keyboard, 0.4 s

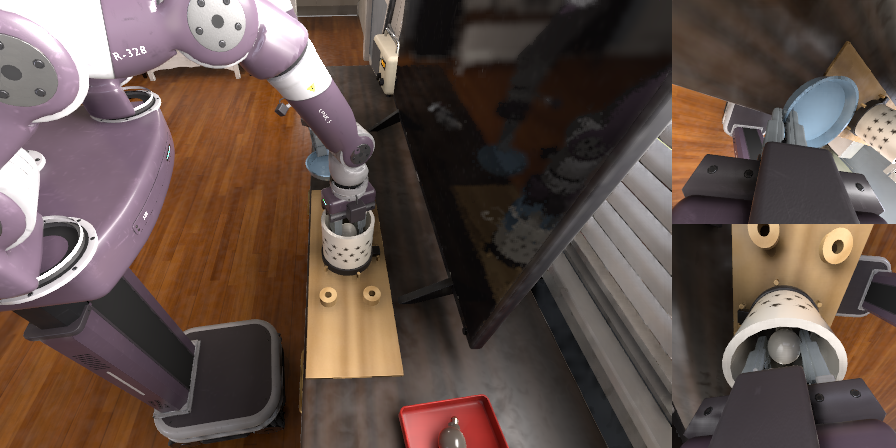R 19 530 455, 0 100 0, -92 0 -39, 40. L -49 542 766, 17 91 -38, 38 -41 -83, 7. Base. Camera 1540, -1 74 67, 100 1 0

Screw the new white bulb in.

R> w1 z11 L> x2
